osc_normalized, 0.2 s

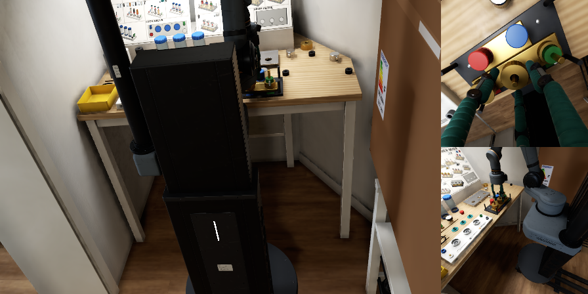R 453 -78 890, 0 0 -100, 20 -98 0, 58. Base. Camera -930 -234 1632, 78 18 -60, 11 -98 -15

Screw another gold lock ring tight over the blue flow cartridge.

[0.000, -0.002, -0.014, -0.001, -0.002, 0.400, 0.09, 0.000, 0.000, 0.000]
